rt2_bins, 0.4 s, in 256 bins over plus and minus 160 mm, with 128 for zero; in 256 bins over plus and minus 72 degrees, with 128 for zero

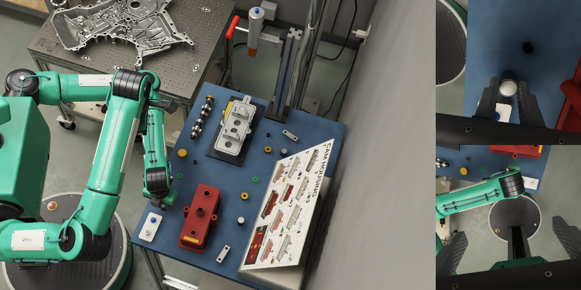R 501 -19 523, 0 0 -100, 0 -100 0, 110. L 513 -34 35, 0 0 -100, 93 -36 0, 24. Base. Camera 684 -689 1672, 1 48 -88, 100 -2 1

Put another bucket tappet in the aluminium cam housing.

0 128 128 128 128 128 128 0 132 133 144 128 128 128 254 128 128 128
